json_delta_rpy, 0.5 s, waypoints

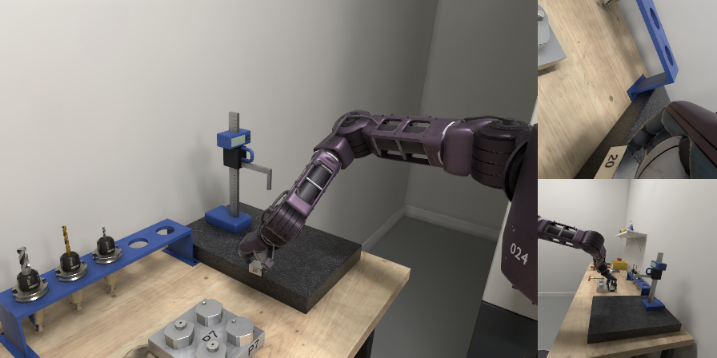R 438 -409 91, -24 -28 -93, 77 -63 0, 17, tips 13 19 104, 12 60 105, 5 36 54, -8 34 49, -18 34 44. Camera 544 381 623, -15 -92 -36, -99 15 3

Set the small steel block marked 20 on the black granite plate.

{"arm": {"position": {"x": -5.3, "y": -22.6, "z": 5.4}, "rotation": {"roll": -0.2, "pitch": 0.2, "yaw": 3.7}, "grip": 0.03, "thumb": {"thumb_x": 2.6, "thumb_y": 28.8, "thumb_z": -10.2}, "index": {"index_x": 5.1, "index_y": -27.6, "index_z": -10.1}, "middle": {"middle_x": 0.0, "middle_y": 1.0, "middle_z": -1.0}, "ring": {"ring_x": 0.0, "ring_y": 1.0, "ring_z": -1.0}, "little": {"little_x": 0.0, "little_y": 1.0, "little_z": -1.0}}}
